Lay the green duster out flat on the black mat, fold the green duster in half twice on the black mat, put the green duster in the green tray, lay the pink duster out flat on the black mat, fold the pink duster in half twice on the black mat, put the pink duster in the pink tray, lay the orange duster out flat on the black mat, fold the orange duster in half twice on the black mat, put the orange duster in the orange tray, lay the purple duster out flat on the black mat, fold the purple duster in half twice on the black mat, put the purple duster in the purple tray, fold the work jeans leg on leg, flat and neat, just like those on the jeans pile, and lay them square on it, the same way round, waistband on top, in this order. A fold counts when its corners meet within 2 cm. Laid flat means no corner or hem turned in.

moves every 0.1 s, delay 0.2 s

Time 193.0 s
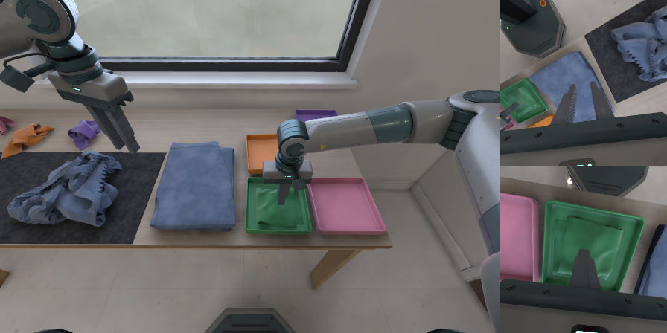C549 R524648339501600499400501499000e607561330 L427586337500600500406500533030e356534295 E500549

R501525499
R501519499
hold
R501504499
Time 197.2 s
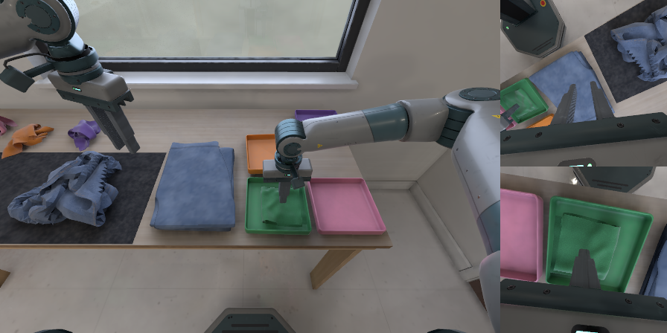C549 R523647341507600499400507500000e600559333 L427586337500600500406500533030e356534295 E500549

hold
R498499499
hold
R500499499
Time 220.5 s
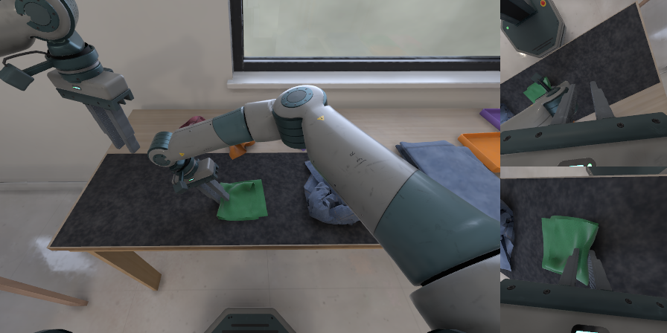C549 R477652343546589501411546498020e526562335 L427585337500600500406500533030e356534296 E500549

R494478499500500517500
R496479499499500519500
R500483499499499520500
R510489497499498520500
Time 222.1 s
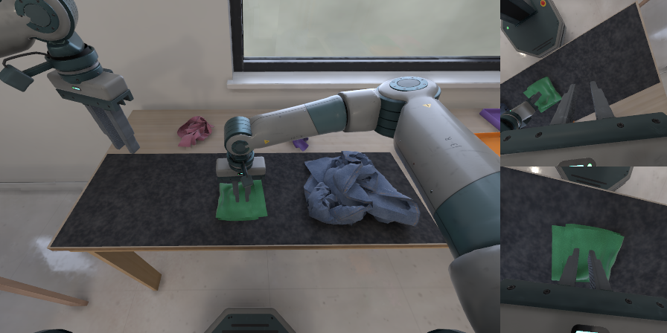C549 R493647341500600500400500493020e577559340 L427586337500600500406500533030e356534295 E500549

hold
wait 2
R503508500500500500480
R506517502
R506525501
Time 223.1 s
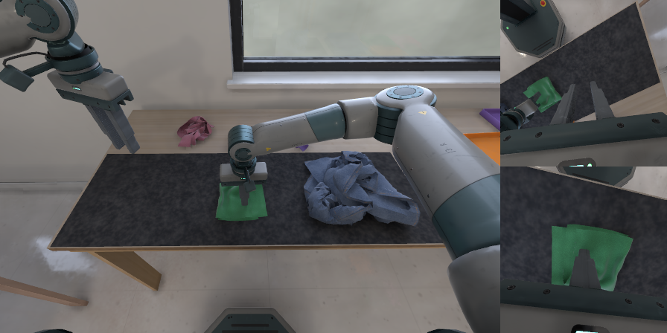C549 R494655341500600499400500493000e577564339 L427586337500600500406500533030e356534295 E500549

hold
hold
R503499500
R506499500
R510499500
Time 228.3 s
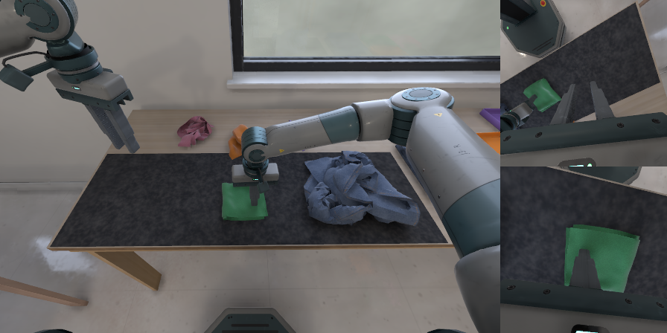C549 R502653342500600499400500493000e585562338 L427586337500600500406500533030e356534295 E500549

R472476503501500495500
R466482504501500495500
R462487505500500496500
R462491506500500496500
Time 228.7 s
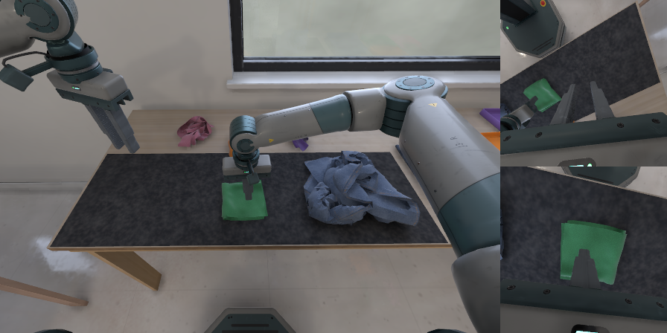C549 R495646343505600500400505493000e575557340 L427586337500600500406500533030e356534295 E500549

R467494504
R475496503501500498500
R485498501
hold
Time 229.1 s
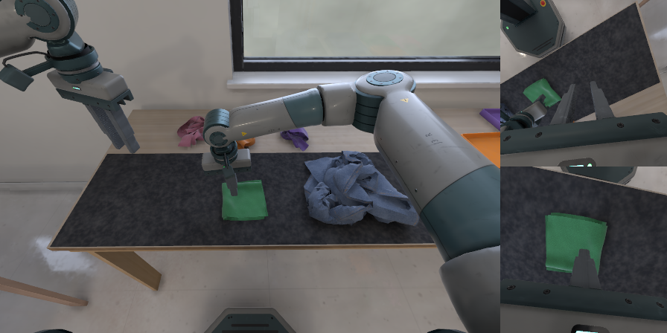C549 R484644345509600500401509493000e562557341 L427586337500600500406500533030e356534295 E500549

hold
hold
hold
R507500497500500501500
R515501494500500502500
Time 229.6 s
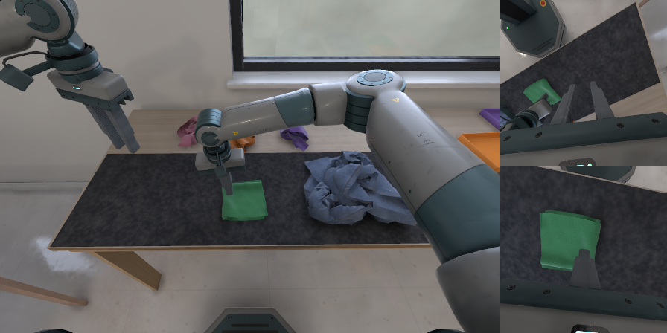C549 R482644345509600500401509493000e560556341 L427585337500600500406500533030e356534295 E500549

R524505492499500504500
R529511490499500505500
R528521490499500506500
R522528491500500506500
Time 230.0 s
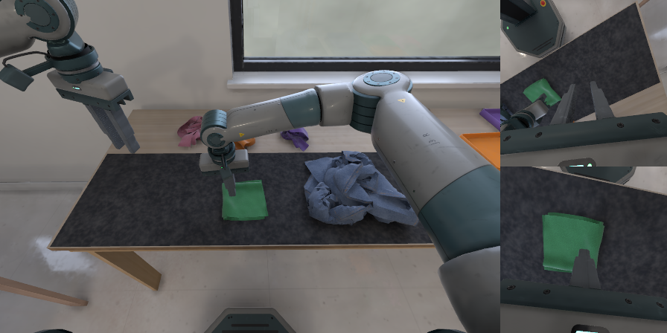C549 R487645344506600500400506493000e568558341 L427586337500600500406500533030e356534295 E500549

R514528493
R507523495
R503514497
hold
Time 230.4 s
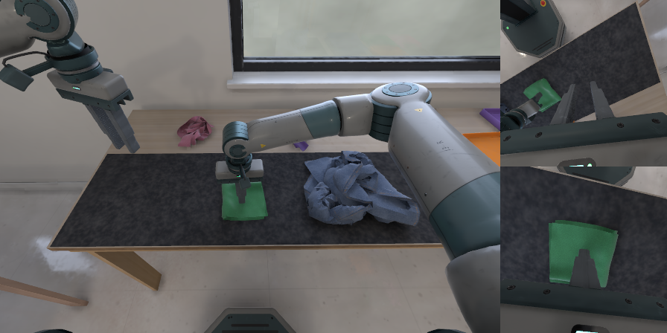C549 R493653342501600500400501493000e576564339 L427585337500600500406500533030e356534295 E500549

hold
hold
R504500499
R507500500
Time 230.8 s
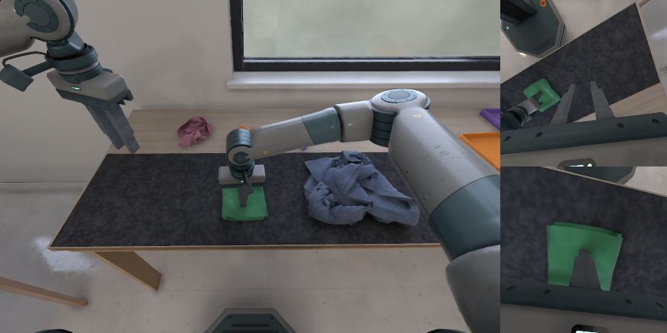C549 R493656341501600500400501493000e576565339 L427586337500600500406500533030e356534295 E500549

R511500500
R514500501
R515500501
R515500500
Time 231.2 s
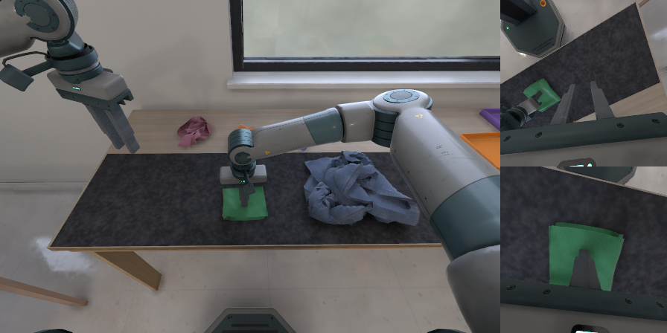C549 R495656341500600500400500493000e578565339 L427586337500600500406500533030e356534295 E500549

R514500500
R514500501
R512500501e509497499
R510500501
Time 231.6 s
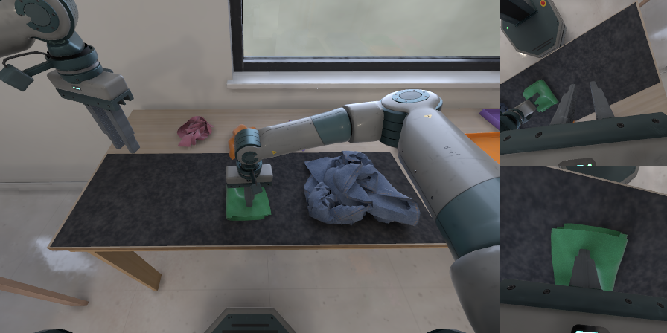C549 R499656342500600500400500493000e582565338 L427586337500600500406500533030e356534295 E500549

hold
hold
hold
R502500499
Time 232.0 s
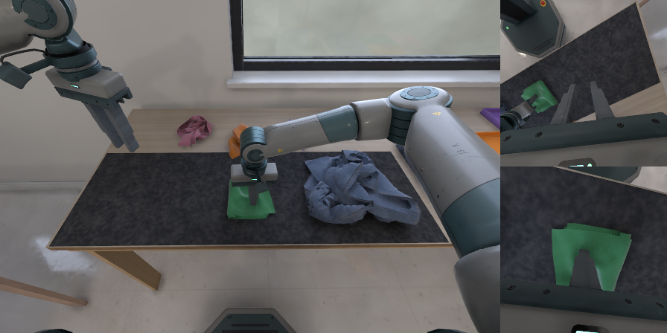C549 R502655343500600500400500493000e584563338 L427584337500600500406500533030e356533295 E500549

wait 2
R501492499
R499484500
R491475500500500499500
R481472499500501497500
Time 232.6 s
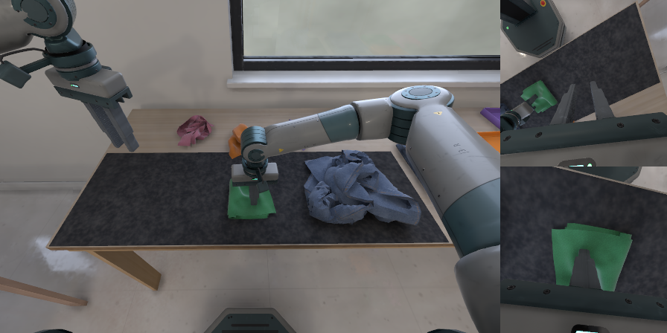C549 R502654342501600500400501493000e584561338 L427584337500600500406500533030e356533295 E500549

R470476500500502495500
R463483502500502495500
R459489503500502495500
R459493503500502496500
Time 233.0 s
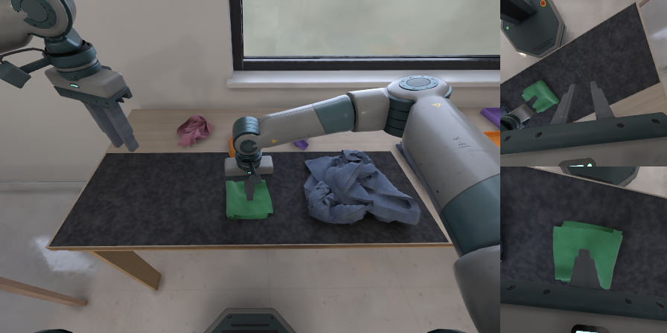C549 R496646343504600500400504494000e575557340 L427584337500600500406500533030e356533295 E500549

R465496502
R473497502501501498500
R484498501
R492499500
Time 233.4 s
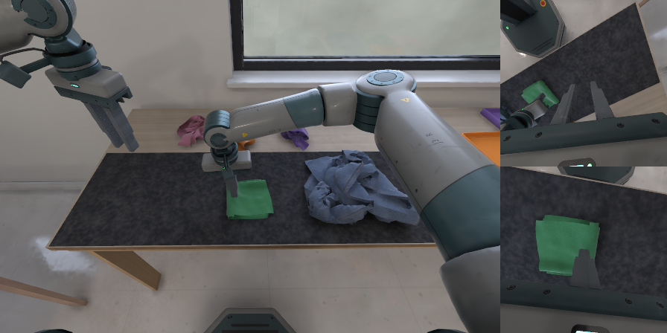C549 R484644344508600499400508496000e561556341 L427584337500600500406500533030e356533295 E500549

hold
hold
hold
R504508500500500500540
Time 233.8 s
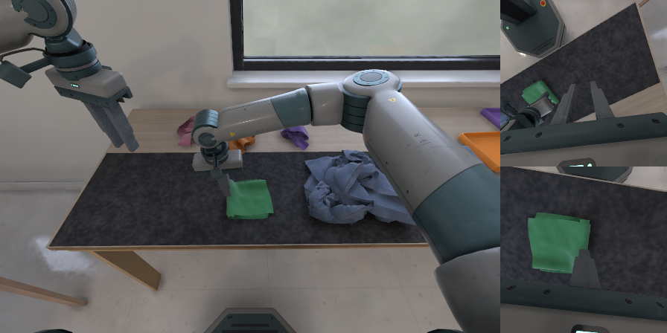C549 R481644344509600500400509497000e558556341 L427584337500600500406500533030e356533295 E500549

R508518501500500500540
R509527502500500500540
R507530501500500500510
R504523500
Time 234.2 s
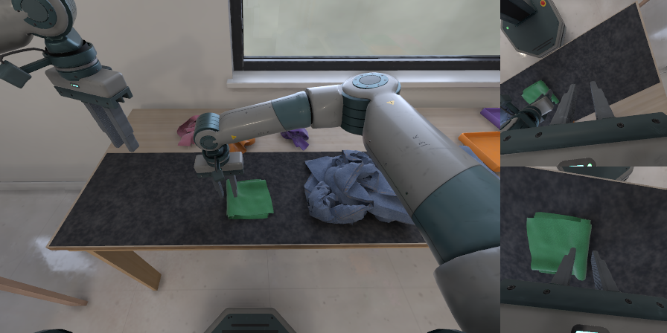C549 R482649345509600500400509497043e559559341 L427584337500600500406500533030e356533295 E500549

hold
hold
hold
hold
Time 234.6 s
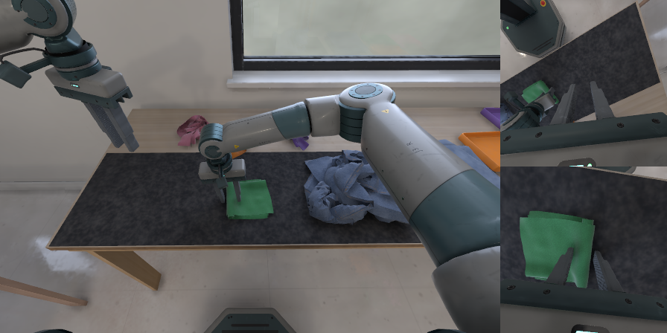C549 R483655345509600500401509497044e559563340 L427584337500600500406500533030e356533295 E500549

R504500499500500501493
R507500499
R510499499500500500493
R511499499
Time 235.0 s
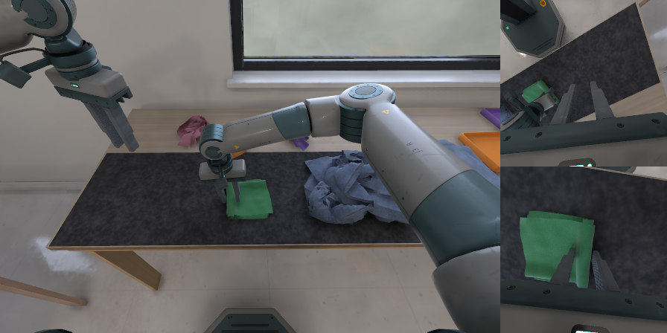C549 R483655345509600500400509497037e560563340 L427584337500600500406500533030e356533295 E500549

R511498499500500500493
R510499499
R509499500500500500493
R508499500
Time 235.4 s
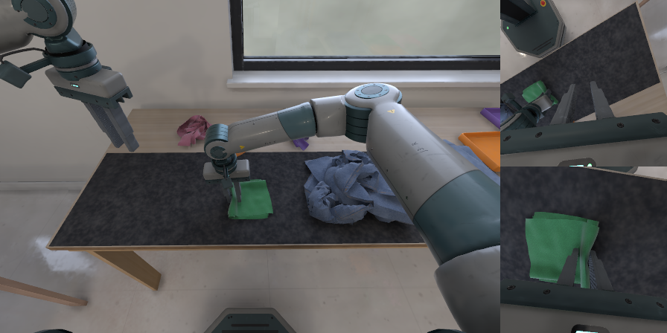C549 R486655345509600500400509497023e563563340 L427584337500600500406500533030e356533295 E500549

R506499500500500500494
hold
R502500499500500500496
hold
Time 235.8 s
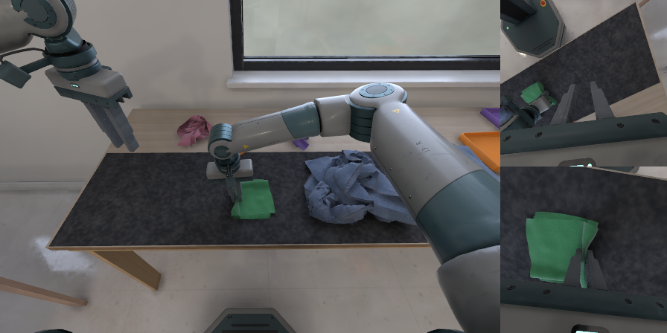C549 R488655345509600500400509497010e565563340 L427584337500600500406500533030e356533295 E500549

R501501498500500500497
hold
hold
hold
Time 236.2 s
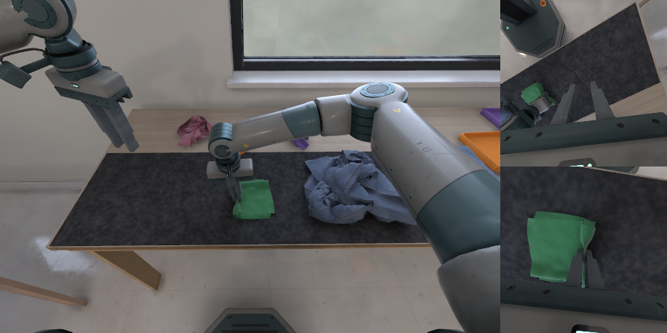C549 R488654345509600500400509497006e565562341 L427584337500600500406500533030e356533295 E500549

R501497499
R500491499
R498485499
R495480499500500499500
R492477499501500495500
R490477499501500489500
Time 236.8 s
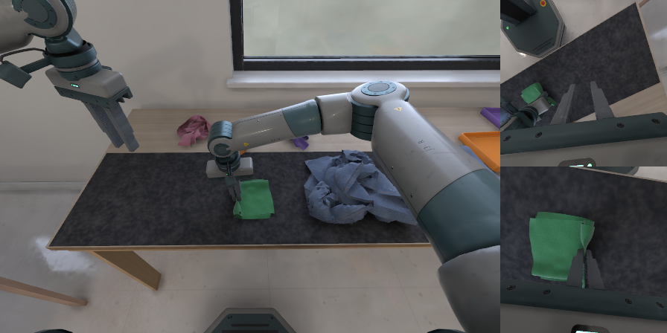C549 R488651345509600500400509497005e564560341 L427584337500600500406500533030e356533295 E500549

R488481499501500484500
R486485498501500481500
R486491498501499483500
R488494497501499487500
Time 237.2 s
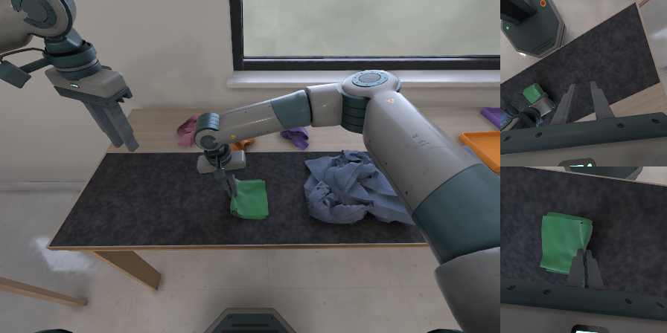C549 R484645345520598500402520497005e551555341 L427584337500600500406500533030e356533295 E500549

R493496498500500492500
R497498498500500496500
hold
hold
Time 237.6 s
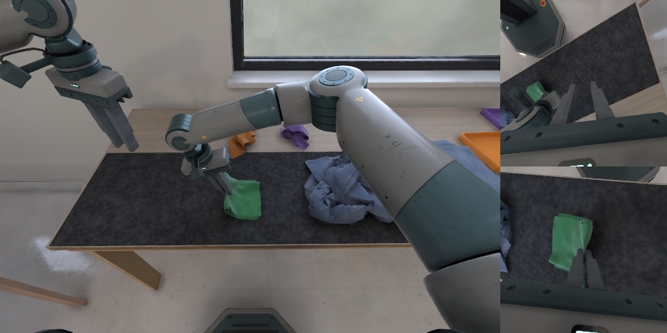C549 R481644345534594501406534496005e540554339 L427584337500600500406500533030e357533296 E500549

hold
hold
R503489499500500503500
R506478499500500507500e522484504
R510464498500500512500
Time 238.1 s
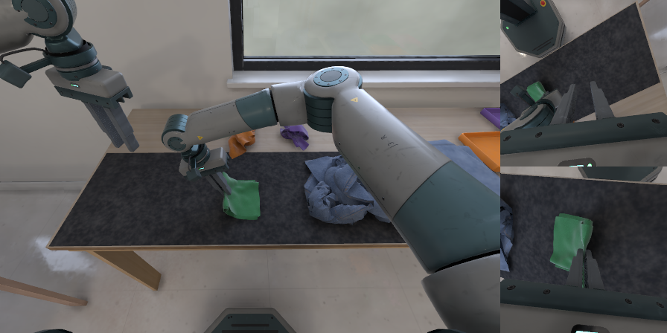C549 R480644345534594501406534496005e540554339 L427584337500600500406500533030e356533295 E500549

R513455497499500515500
R515449497499500517500
R517446498499500517500
R521445499499500514500
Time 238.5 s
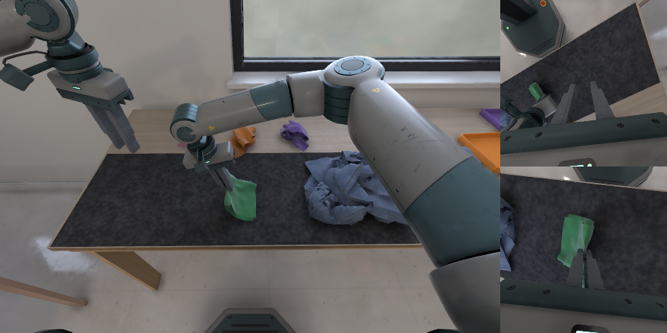C549 R483634344522597501403522496005e554547341 L427586337500600500406500533030e356534295 E500549

R525446499
R530447498499501505500
R533448498500501503500
R535450498500501503500
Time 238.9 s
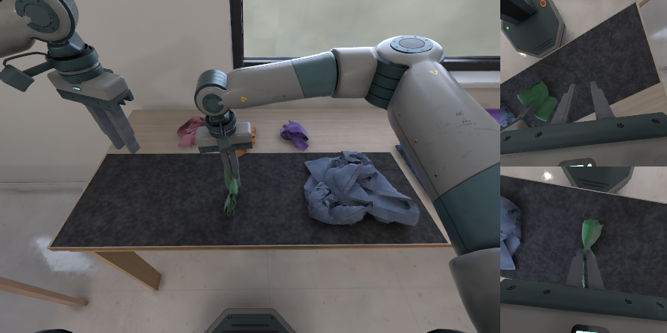C549 R489617344508600500400508496005e571539340 L427586337500600500406500533030e356534295 E500549

R536453499
R538454498499500502500e539476486
R539454497499500502500
R541456497499501502500
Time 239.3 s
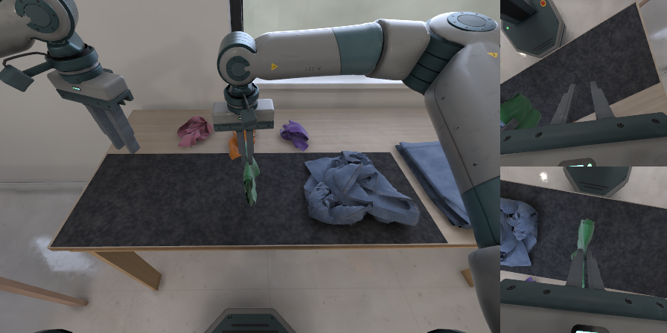C549 R500602344505600500400505497005e584531336 L427586337500600500406500533030e356534295 E500549

R544457498500501502500
R546460498500501502500
R546463498500500502500
R540470498
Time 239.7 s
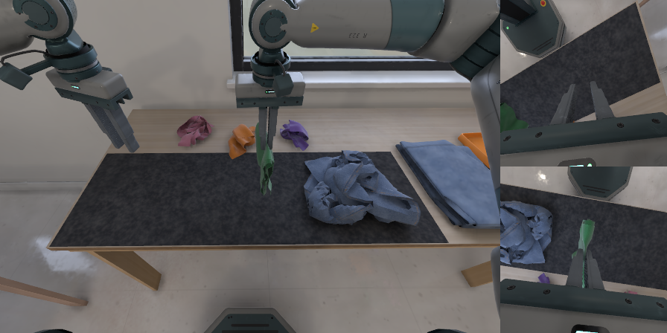C549 R513587344502600500400502498005e598524330 L427585337500600500406500533030e356534295 E500549

R530478498500500501500e527492485
R519486498
hold
hold
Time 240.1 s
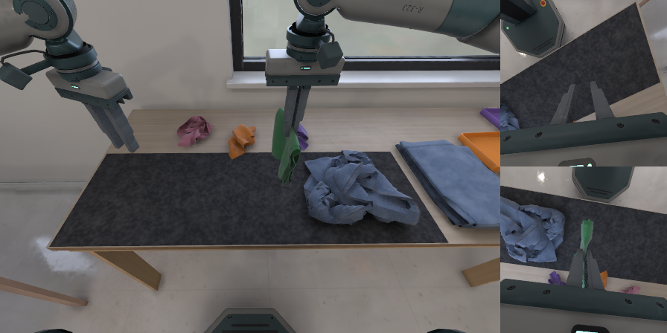C549 R524578344500600500400500498005e608521325 L427585337500600500406500533030e356534295 E500549

hold
hold
hold
B500497500
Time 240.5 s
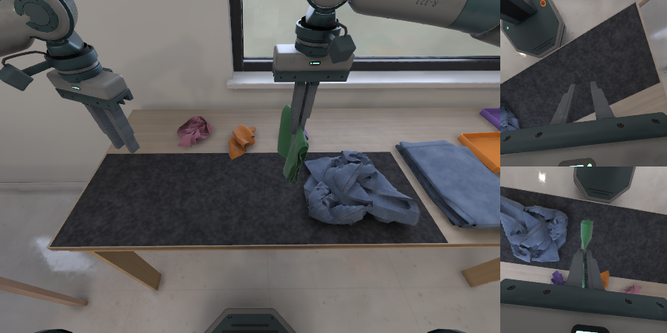C549 R526578344501600500400501498005e609521325 L427585337500600500406500533030e356534295 E500549

B500491500
B500485500
R504500499500500501500 B500481500
B500476500
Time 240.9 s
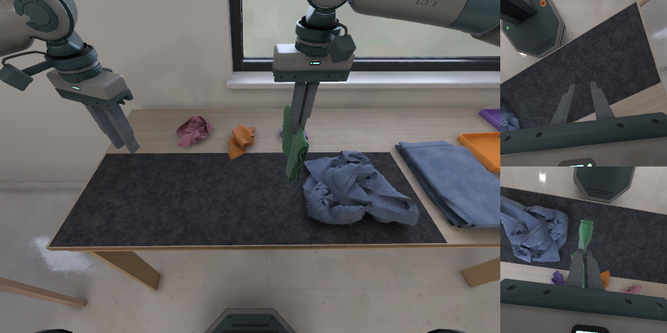C549 R526578344501600500400501498005e611520325 L427586337500600500406500533030e358534295 E500549

B500471501
B500466501
B500462500
B500458500
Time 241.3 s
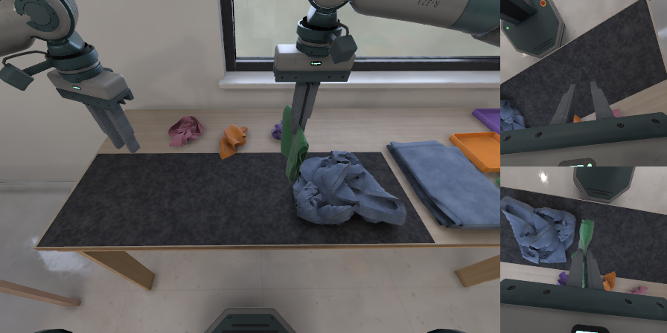C549 R526578344500600500400500498005e611521325 L427585337500600500406500533030e358534295 E500549

B500454501
B499450501
B499446500
B500443500
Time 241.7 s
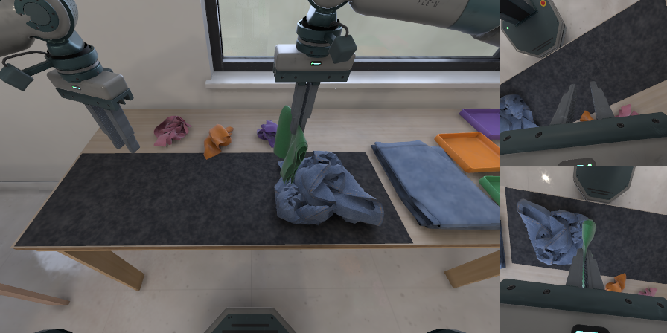C549 R526578344500600500400500498005e612521324 L427585337500600500406500533030e359534295 E500549

B500440501
B500437501
B500434500
B500431500
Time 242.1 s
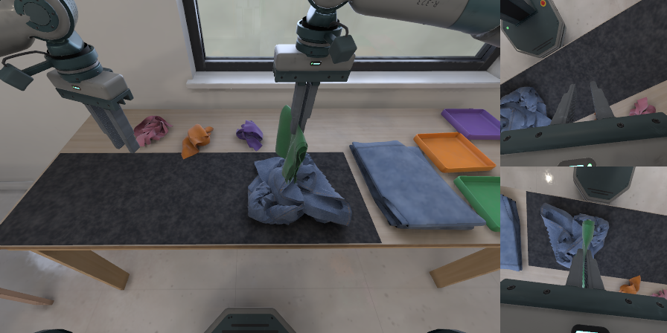C549 R526578344500600500400500498005e613521325 L427585337500600500406500533030e360534295 E500549

B499429501
B499428501
B500427501
B500426501
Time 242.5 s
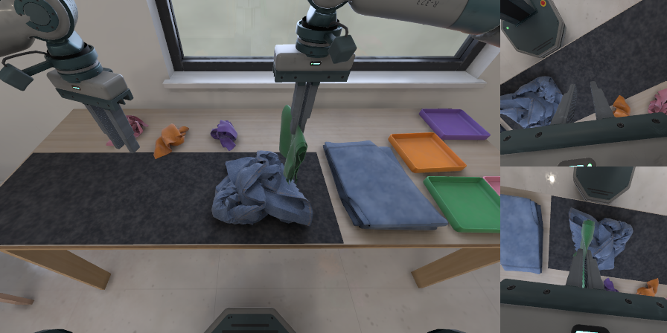C549 R526578344500600500400500498005e613521324 L427585337500600500406500533030e360534295 E500549

B500425501
B500425500
B500425500
R501499498 B499425501
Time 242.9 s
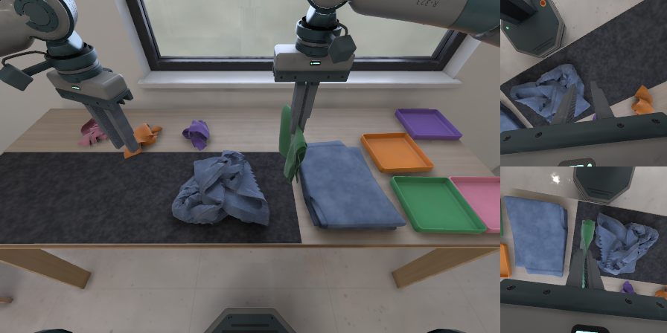C549 R526578344500600500400500498005e613521325 L427585337500600500406500533030e360534295 E500549

B499426501
B500427501
B500428500
B500430501
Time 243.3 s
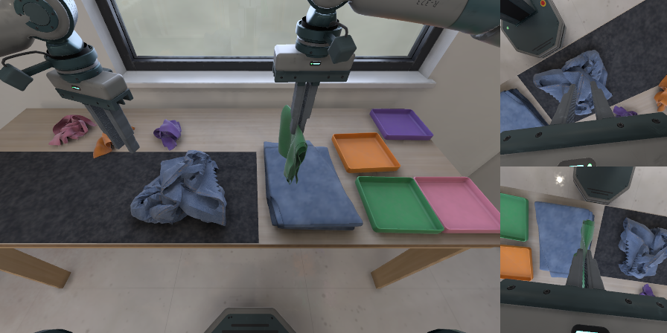C549 R526578344500600500400500498005e612521325 L427585337500600500406500533030e359534295 E500549

B500432501
B500434501
B499437500
B499440500
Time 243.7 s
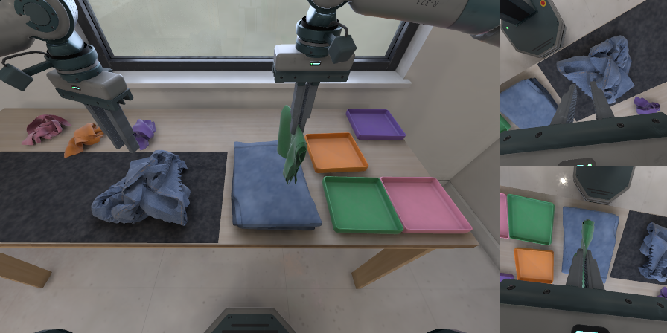C549 R526578344500600500400500498005e612521325 L427585337500600500406500533030e359534295 E500549

B500443500
B500447501
B500450501
B500454500
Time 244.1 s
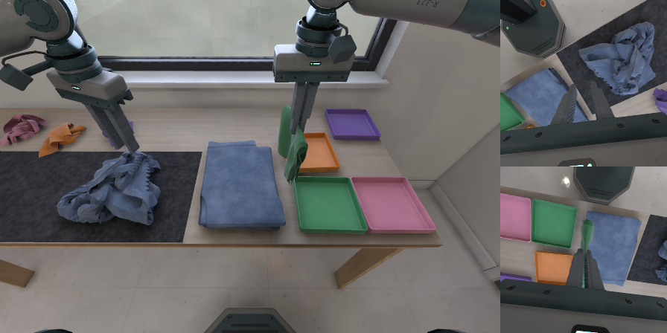C549 R525578344500600500400500498005e611521325 L427585337500600500406500533030e358534295 E500549

B500458500
B500463500
B500467501
B500472501
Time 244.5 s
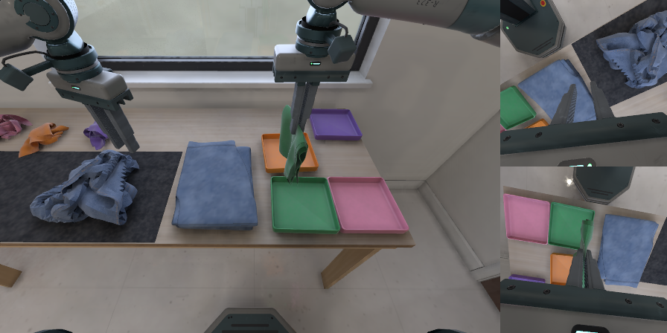C549 R525578344500600500400500498005e610521325 L427585337499600500406500533030e357534295 E500549

B500476500
B500481500
B500486500
B500492500
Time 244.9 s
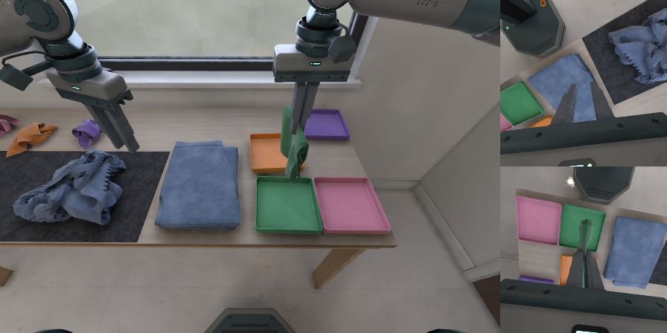C549 R526578344500600500400500498005e609521325 L427585337500600500406500533030e356534295 E500549

hold
hold
hold
hold
